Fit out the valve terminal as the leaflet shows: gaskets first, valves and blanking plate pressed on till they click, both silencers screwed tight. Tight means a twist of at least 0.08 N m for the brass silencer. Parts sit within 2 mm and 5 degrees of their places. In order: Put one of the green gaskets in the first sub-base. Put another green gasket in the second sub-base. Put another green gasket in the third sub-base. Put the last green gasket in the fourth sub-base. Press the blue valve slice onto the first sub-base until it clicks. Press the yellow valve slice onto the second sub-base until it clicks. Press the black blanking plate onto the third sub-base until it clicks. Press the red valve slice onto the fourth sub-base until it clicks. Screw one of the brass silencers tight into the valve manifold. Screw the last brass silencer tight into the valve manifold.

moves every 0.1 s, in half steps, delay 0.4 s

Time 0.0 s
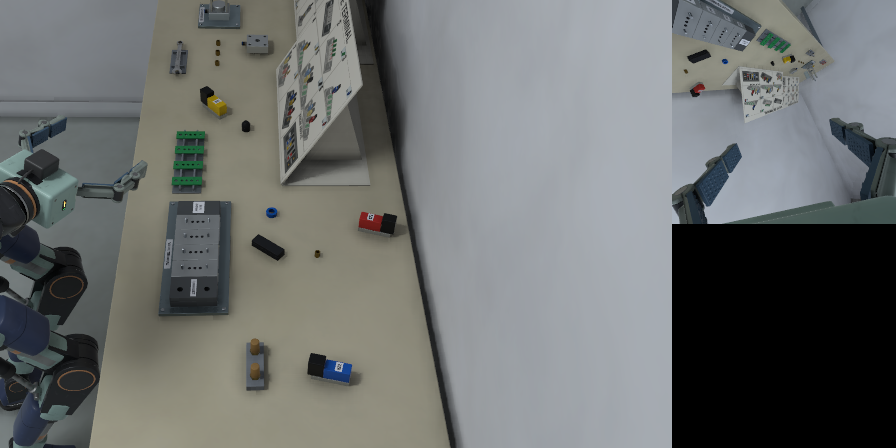C546 R424704487540521589412481544138e343636469

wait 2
R500502504
R502508508498498502500
R505512512496494502500
R507518518494492504500
R507522524492490504500e524496507
R508526528490490507500e529494510
R508530532488488507500e529494512
R506534534484486507500e533494512
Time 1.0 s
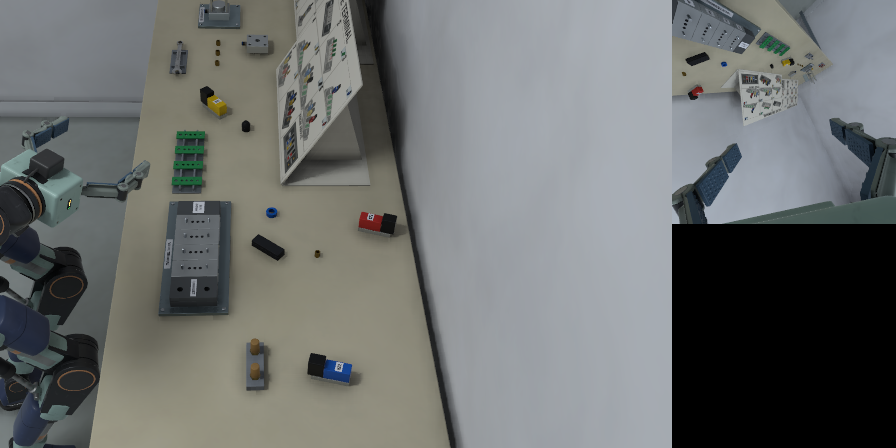C546 R424706488537523590411481542138e344636469

R506538538484482507500e535494514
R507542542482482507500e539496516
R507546544480480507500e541494521
R503546544478478505500e544492525
R501548544476476505500e544492529
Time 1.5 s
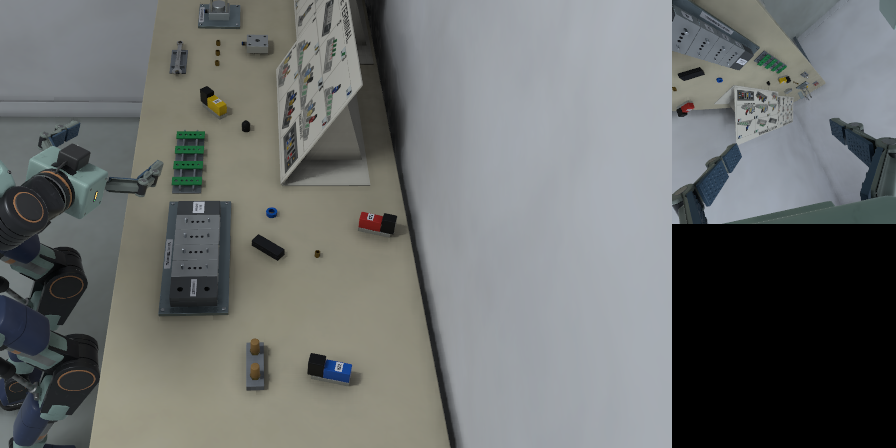C546 R426714496525534591408480533138e352635471

R501550546474474504500e544492533
R501548544474474502500e542492537
R499550542474472502500e543492541
R497550542472470500500e543492545
R498546538470468498500e539490548
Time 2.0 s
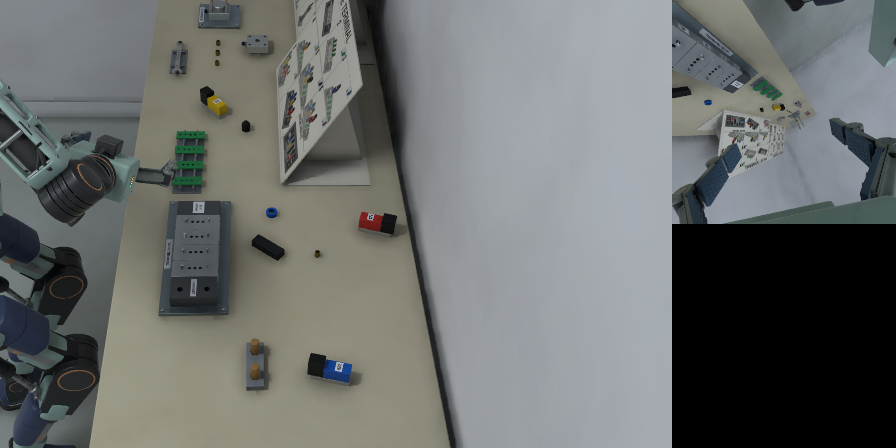C546 R428728510502554584403479515138e366634478

R498546538470466494500e537490554
R500544536471466492500e534492556
R500540534471464492500e528492558
R504536534471464490500e524492561
R508534536471462486500e520490563
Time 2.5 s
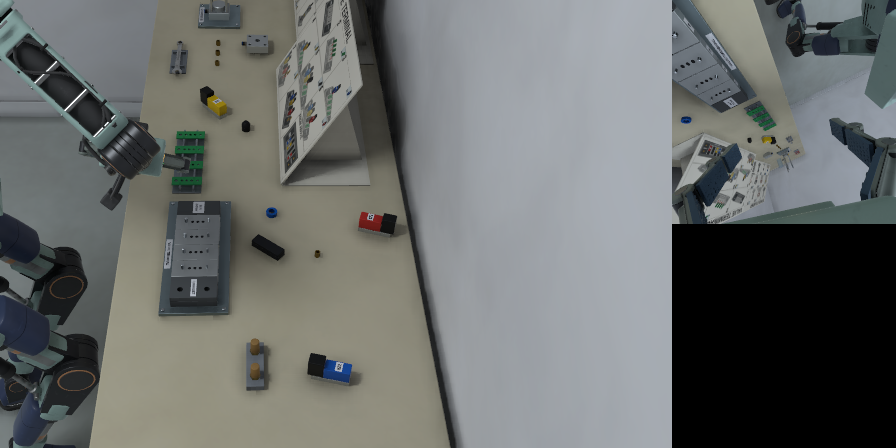C546 R427740519482571568402481494138e375633487

R512530535473462484500e514490563
R514524535475462482500e510490564
R516520537477460481500e504492562
R519516541479460479500e500492560
R521512545481460479500e496492560
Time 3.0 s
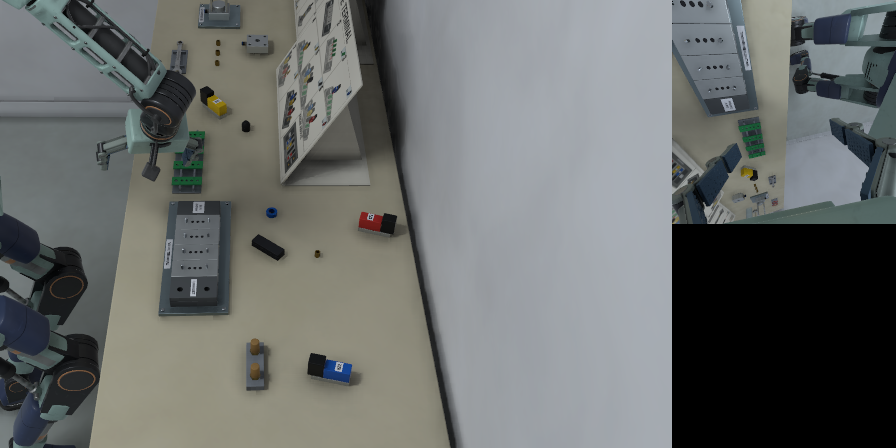C546 R429751530471589535409486462138e384630505

R523506549483460477500e490492559
R523504553485460477500e485492555
R521500555487462477500e485492551
R522496559491462477500e481492547
R520494563493462478500e479494543
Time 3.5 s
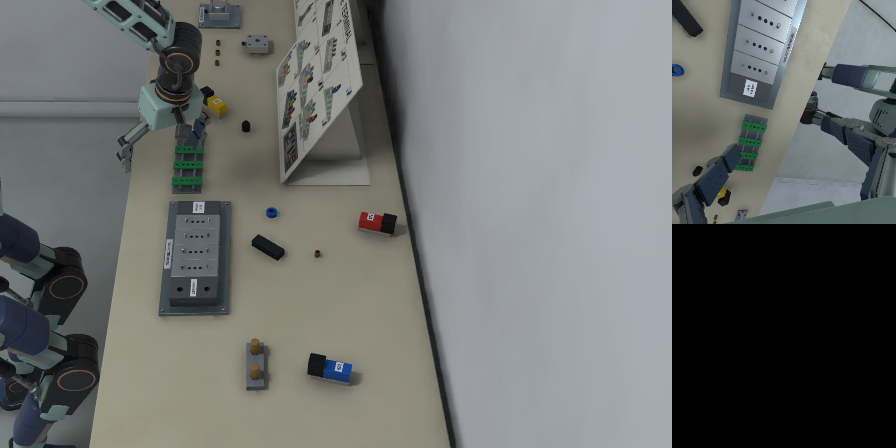C546 R435755541481598508427491433138e384629522

R516494565493464478500e478496539
R514490565493466480500e476494536
R510488566495466480500e476494534
R506488566499468482500e476494528
R502488566499470482500e476496526
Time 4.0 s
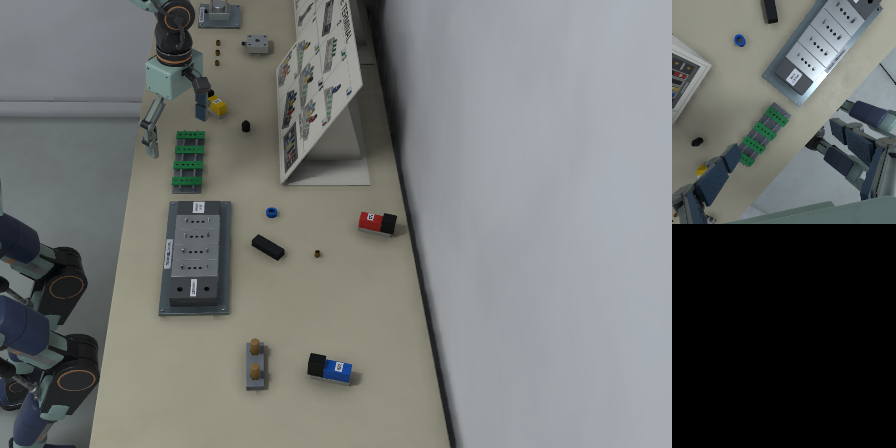C546 R441754555499600496451496413138e381627532

R500488560499472484500e477496521
R498486558499474486500e477496519
R497486554501476488500e479496515
R497488550501478488500
R495490544501482490500
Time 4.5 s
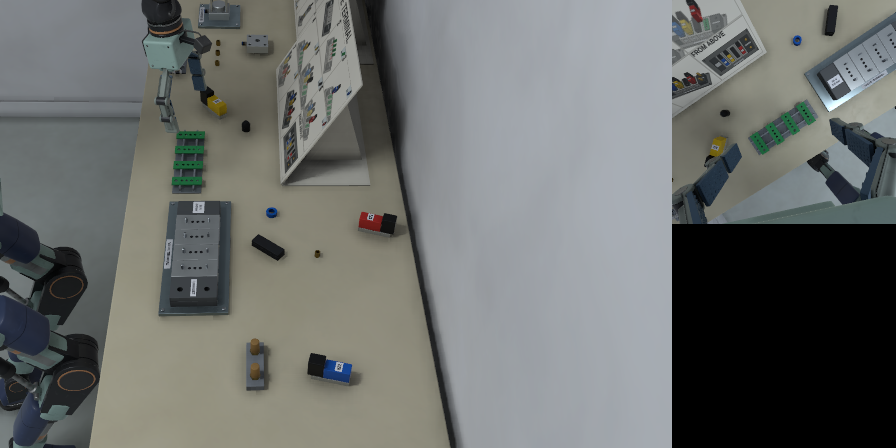C546 R443751575519598495481498402138e374626542

R494492538502486492500
R494492530502488494500
R493494524500490496500
R495496518500492496500
R499498512
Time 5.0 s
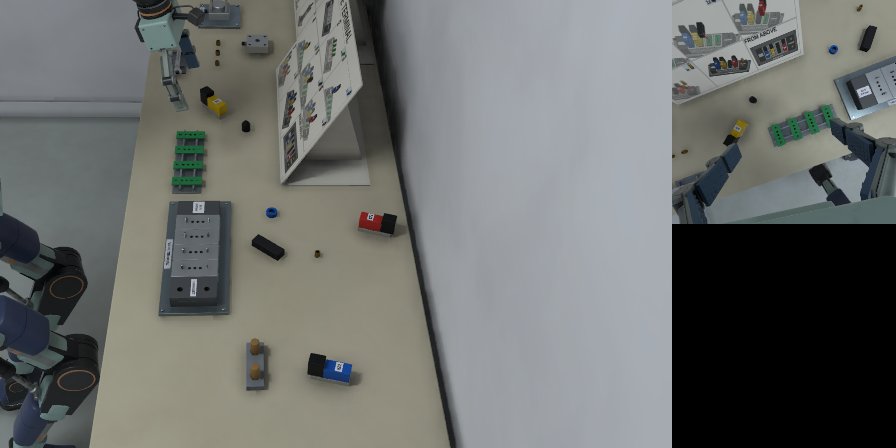C546 R442748587528596499498500400138e370625545

R500498504502498500500
Re494500504
hold
hold
R498518500500500500460
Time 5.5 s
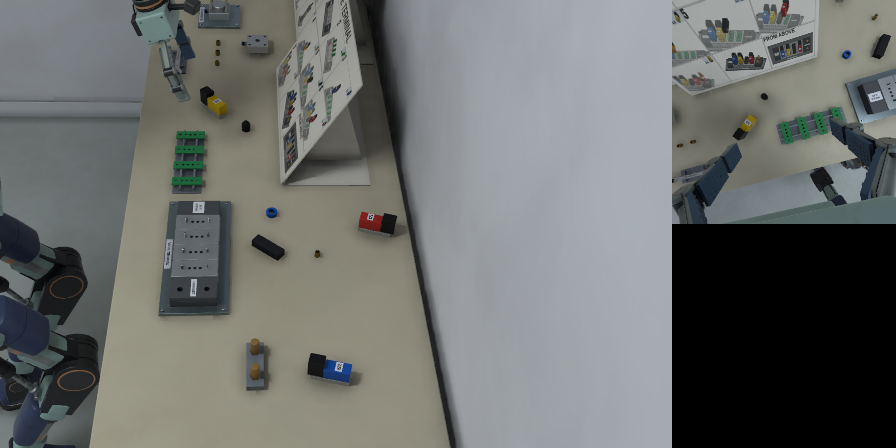C546 R441746592532595501505500400138e368625546

R498540500500500500460
R496564502498500498460
R496578502498500498460
R494586504500498500460
R494582504500498500460
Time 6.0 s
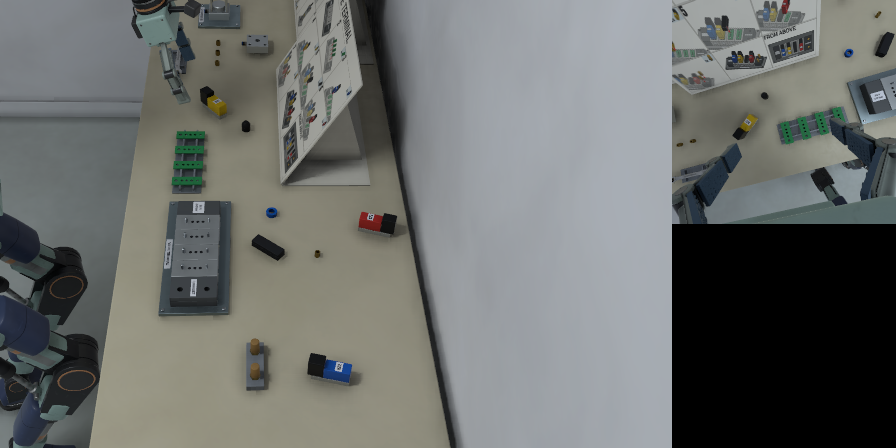C546 R441750592531595502506500400132e369626548

R496562502500500500460
R496542502500500498460
R498520500502500498471
R498508500
hold
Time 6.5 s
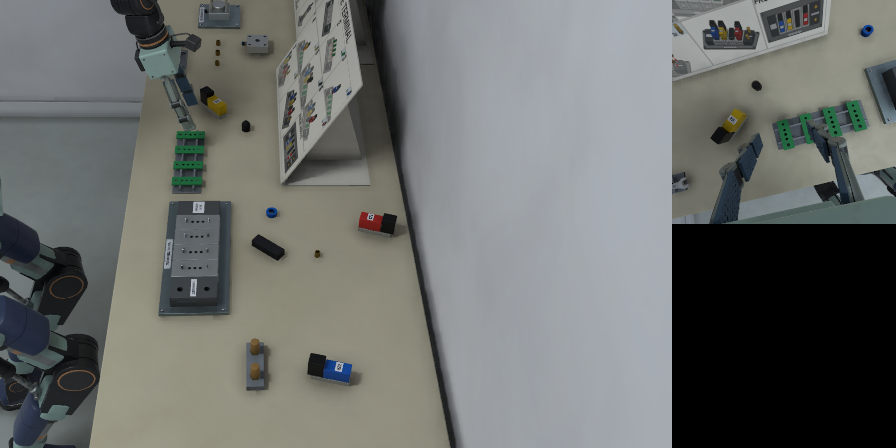C546 R440770593532595501507499400070e376632559

hold
hold
R502514500
R502528502
R500532502
R498526500
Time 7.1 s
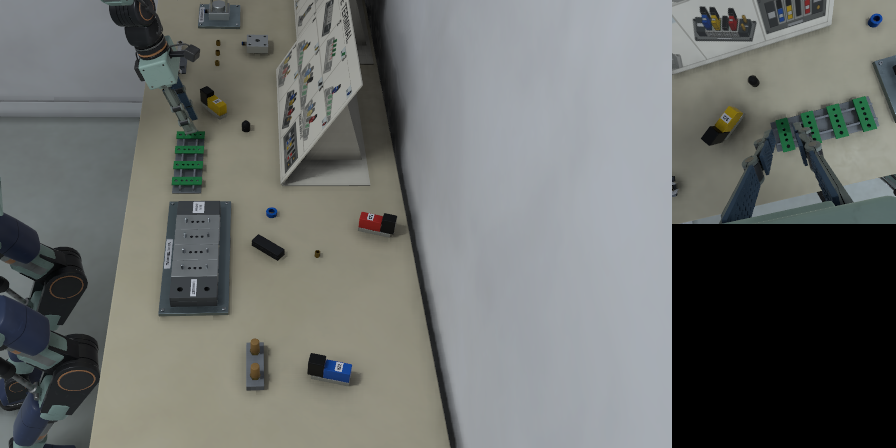C546 R439774593532595502506500400034e377635563

R500514500
hold
R500500500
R500500500500500502481
R500500500
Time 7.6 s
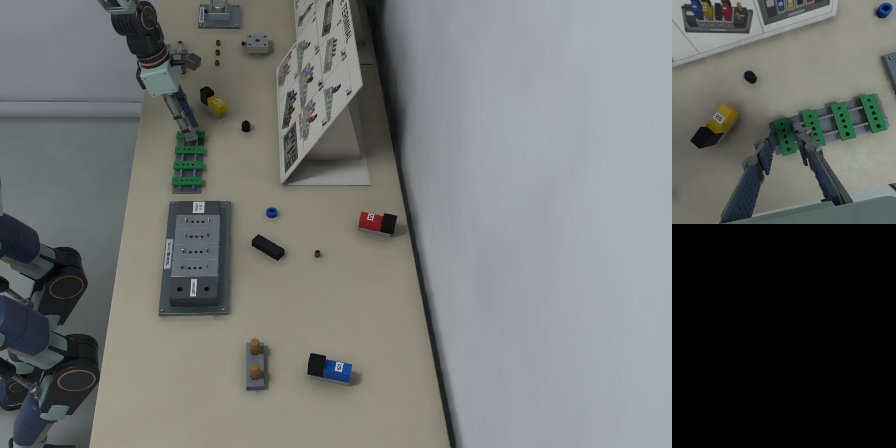C546 R439780593532595502507500400034e379639568

R500500500500500500500
hold
R500500500
hold
hold
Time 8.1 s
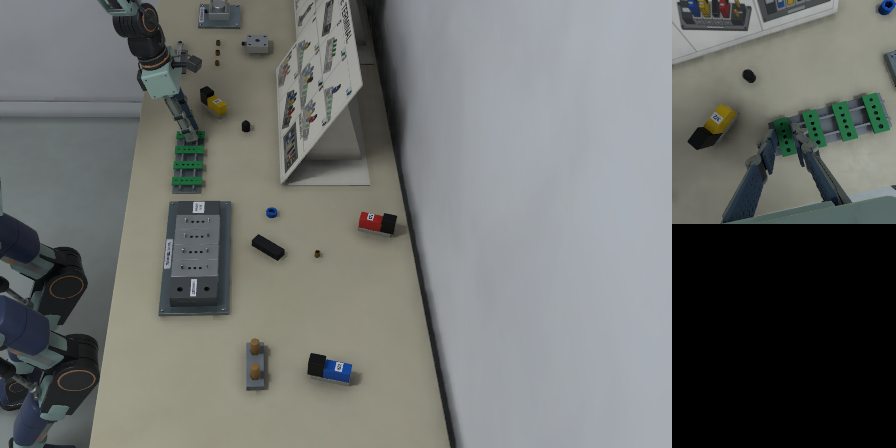C546 R440780594532595502506500400023e379639568

hold
R500478498
R501456490
R508450459
R516460429
R519472411
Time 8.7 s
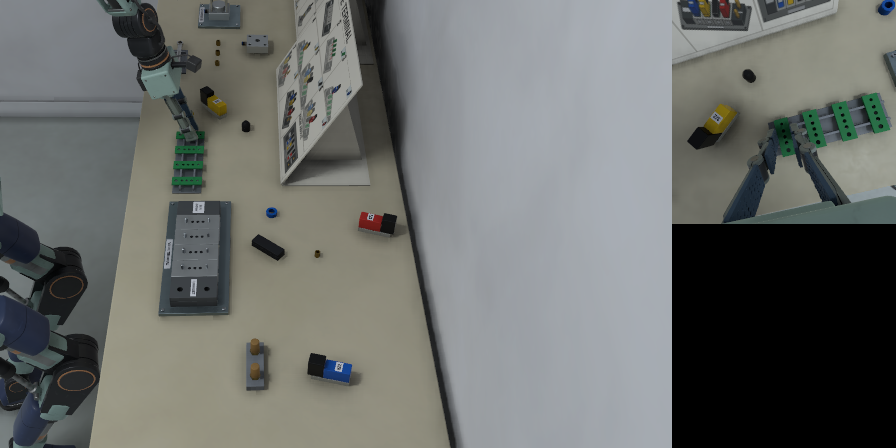C546 R440780594532595502507500400023e379638567

R520480401
R520484397
R520486399
R520484399
R522484396
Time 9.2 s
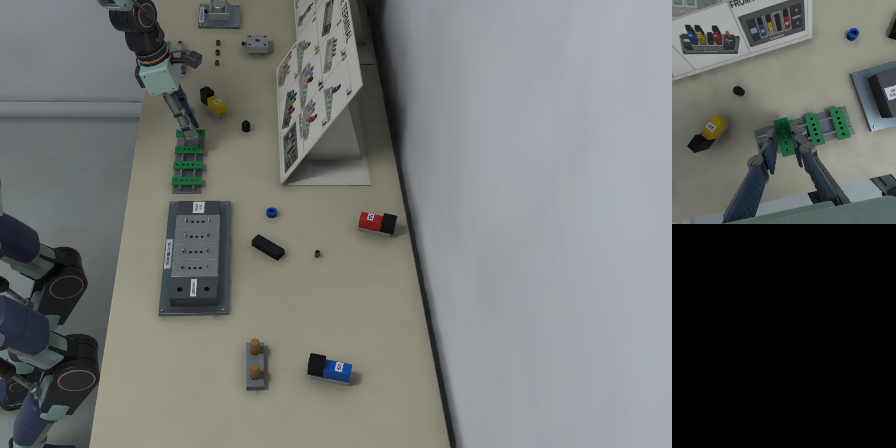C546 R442770580532595502507500400023e378631554

R522484396500498500500
R522484398
R522484396
R520488401
R517502417
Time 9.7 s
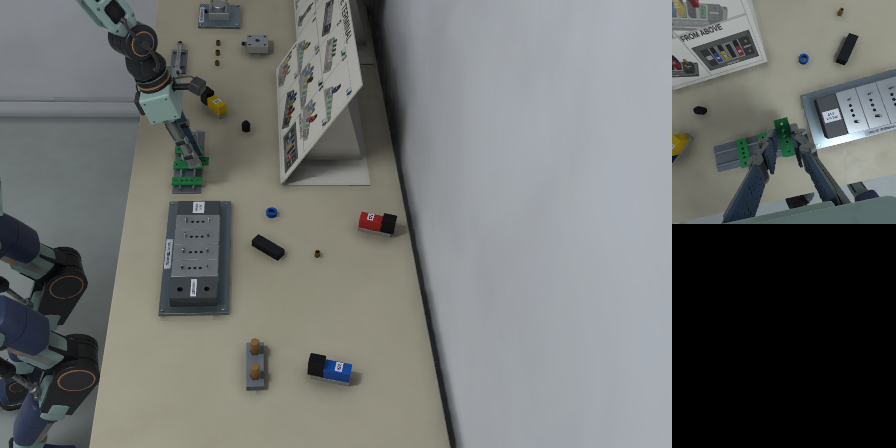C546 R448765550532595502507500400023e379626531

R512518437
R508528463
R503532484
R500522496
R500510500
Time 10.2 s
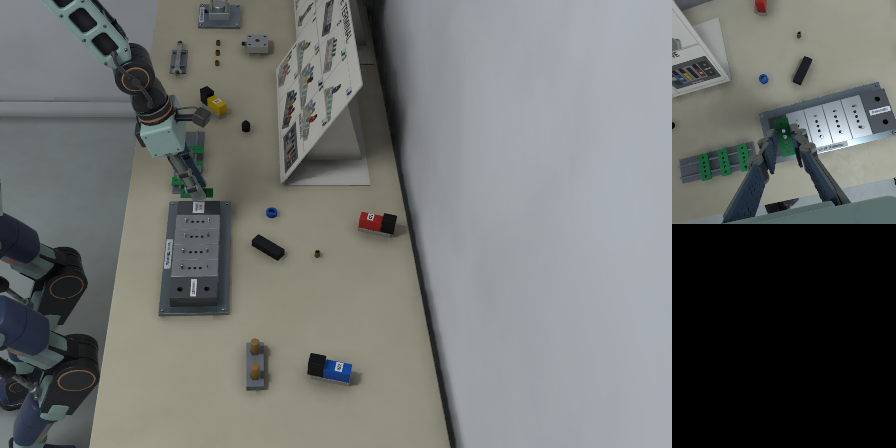C546 R452763526532595503508500400023e379626517

hold
hold
R496512500
R494522500
R494524500498502498500
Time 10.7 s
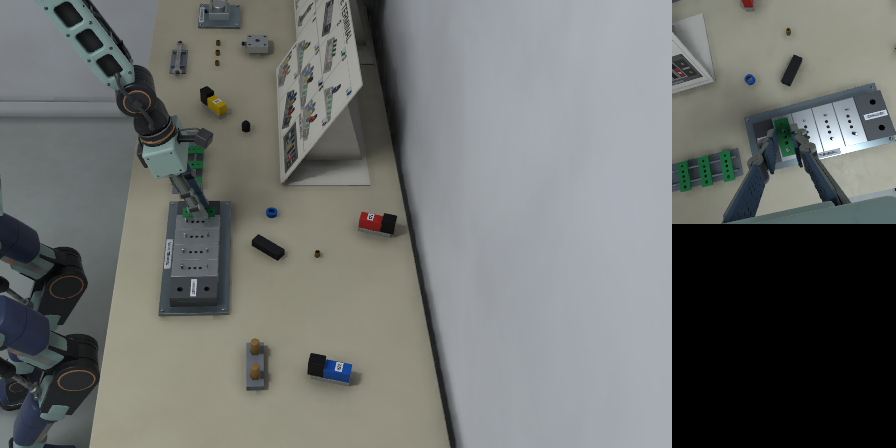C546 R453769521532595502508500400023e384629515

R498516500
R500514500
R500514500
hold
R500502500
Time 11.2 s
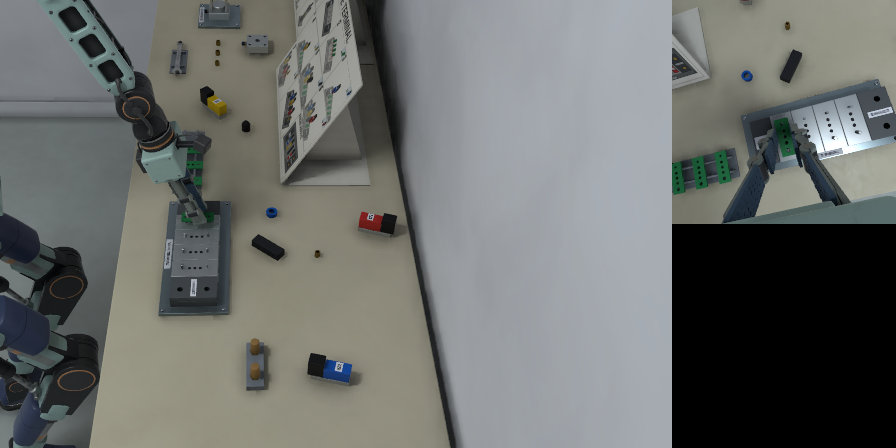C546 R452773521532595502507499400023e387630517

hold
hold
R500502500500500502514
R500502500500500502506
R500502500500500500500
hold
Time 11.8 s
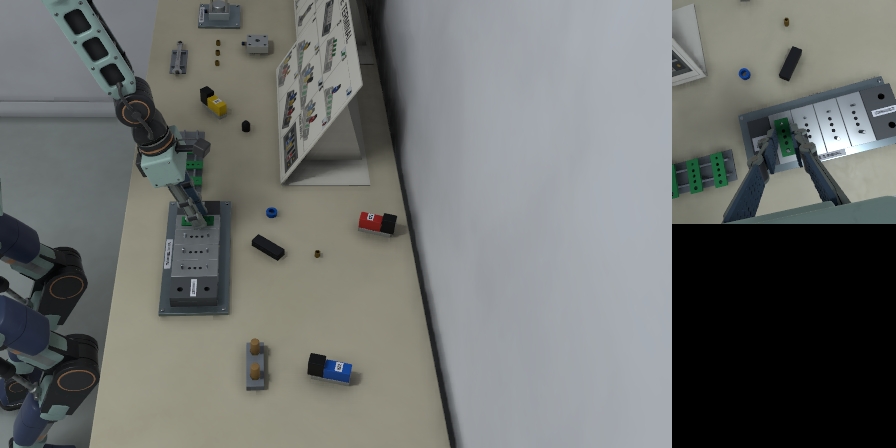C546 R452775522532595501507499400023e389631519

R500492500
R500472502
R497456516
R491456545
R486472571
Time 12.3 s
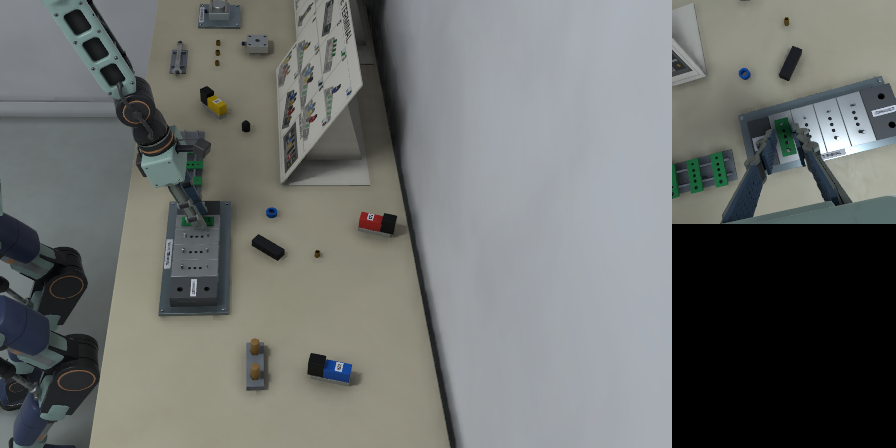C546 R452775522532595501507499400029e389631518

R481490589
R480500595500500502505e491498557
R480504597
R480504595
R478504598
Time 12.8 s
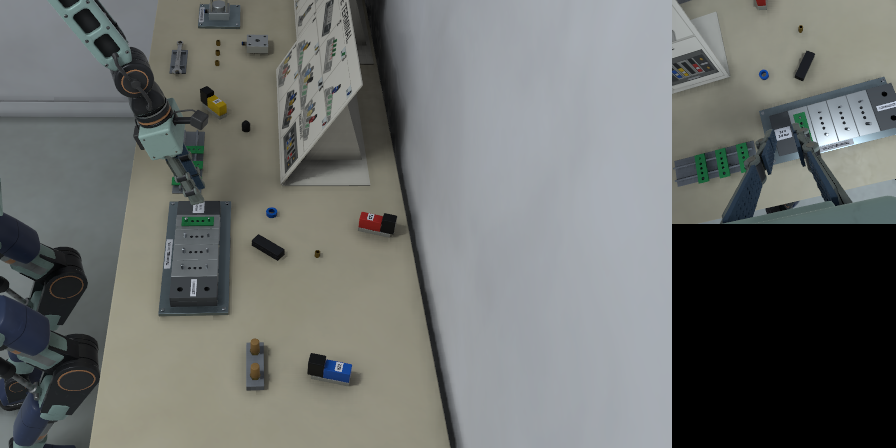C546 R450766533532595501507499400029e381627523

R478504598
R480504599
R480508593
R483516585
R486524563
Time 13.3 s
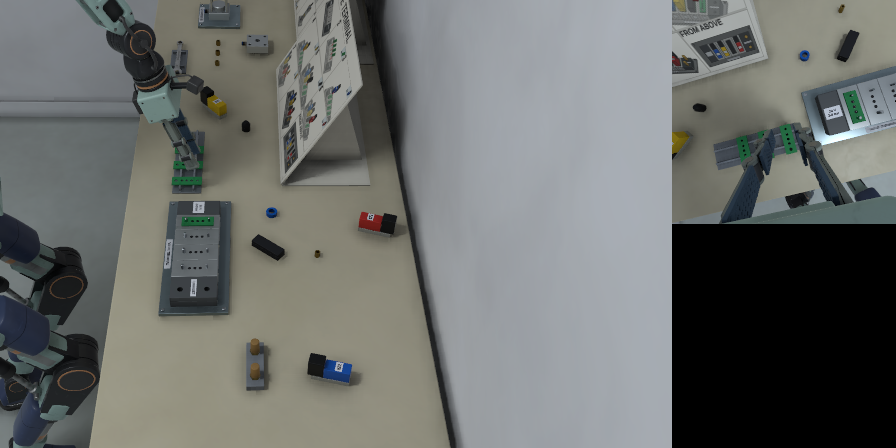C546 R445767559532595501507499400034e378627540

R492532533502502500500
R497528510
R500516502
R500504500
hold
